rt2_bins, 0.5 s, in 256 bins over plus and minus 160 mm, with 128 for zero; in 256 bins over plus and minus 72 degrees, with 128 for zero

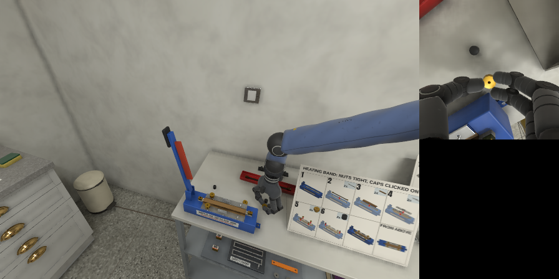R 719 -160 43, 1 -1 -100, -76 -65 0, 11, tips 0 -19 159, 15 16 161, -15 13 160. Camera 147 9 764, 83 14 -54, 16 -99 0

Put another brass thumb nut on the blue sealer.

0 108 155 173 128 129 220 255 128 129 128 128 126 127 128 127 128
